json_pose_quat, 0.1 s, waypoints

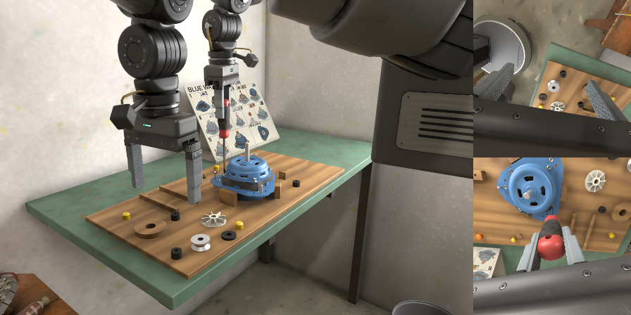R 557 -92 249, 1 0 -100, -21 98 0, 31. L 420 271 205, 0 0 -100, 100 1 0, 110. Base. Camera 39 647 430, 51 -80 -32, -84 -54 -1
{"right": {"position": [0.557, -0.092, 0.249], "rotation": [0.006, -0.104, 0.995, 0.000], "gripper": 0.031}, "left": {"position": [0.420, 0.271, 0.205], "rotation": [0.001, 0.705, 0.709, -0.001], "gripper": 0.110}, "base": [0.000, 0.000, 0.000]}

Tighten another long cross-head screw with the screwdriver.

{"right": {"position": [0.556, -0.091, 0.251], "rotation": [0.006, -0.105, 0.994, -0.001], "gripper": 0.000}, "left": {"position": [0.420, 0.272, 0.205], "rotation": [0.007, 0.706, 0.709, -0.004]}}
